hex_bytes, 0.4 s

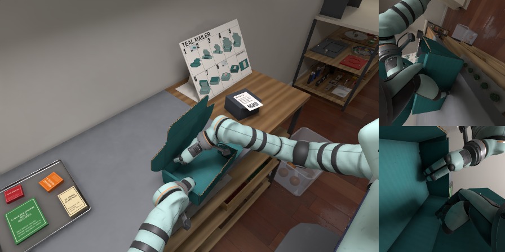R -40 661 534, -54 74 39, -63 -5 -77, 0, tips 18 37 67, 15 39 104, 5 36 63. L -27 709 436, -28 91 32, -63 7 -77, 6, tips 12 -30 104, 17 -49 104, 3 -49 104. Base. Camera 1575, 0 68 73, 100 0 0

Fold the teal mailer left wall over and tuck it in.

800800800800800800FFF800800800800800800800800800818806844800800800FFF800800800800800800800800800800800800
